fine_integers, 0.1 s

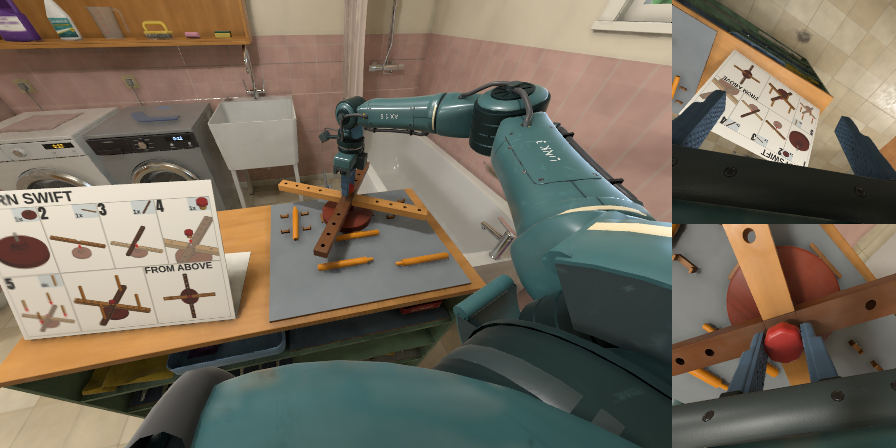R 568 -342 117, 1 0 -100, 60 -80 0, 33. L 354 221 491, 0 0 -100, 0 100 0, 110. Base. Head -29 43. Camera 102 -40 495, 63 -36 -69, -49 -87 0
56847,-34224,11676,29795,9942,187,3345,35416,22060,49110,-23,31412,-6,11000,0,0,0,-5106,7569

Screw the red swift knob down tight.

56682,-34134,11676,31402,2165,37,2392,35371,22049,49123,-24,31407,-2,11000,-27,-3,-4,-5104,7567
